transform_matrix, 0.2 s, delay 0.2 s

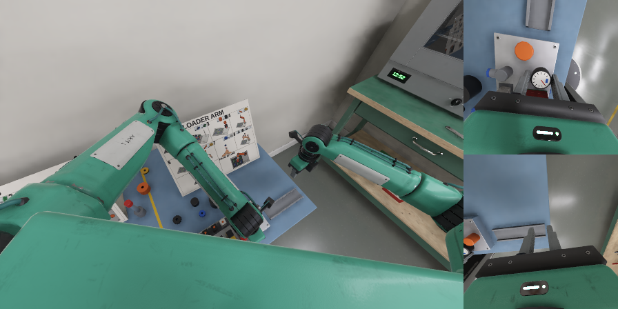R 512 -207 111, 0 0 -100, 68 -73 0, 26. L 284 -44 46, 12 -15 -98, -79 -61 0, 44. Base. Camera 128 8 718, 58 8 -81, 14 -99 0
right matrix: 0.731 0.682 0.000 0.512 0.682 -0.731 0.001 -0.207 0.001 0.000 -1.000 0.111; gripper: 0.026
left matrix: 0.598 -0.792 0.122 0.284 -0.777 -0.610 -0.154 -0.044 0.196 -0.002 -0.981 0.046; gripper: 0.044
base: 0.000 0.000 0.000

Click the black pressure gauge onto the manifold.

right matrix: 0.731 0.682 0.000 0.512 0.682 -0.731 0.000 -0.207 0.000 -0.001 -1.000 0.111
left matrix: 0.599 -0.792 0.120 0.284 -0.777 -0.611 -0.152 -0.044 0.193 -0.002 -0.981 0.056
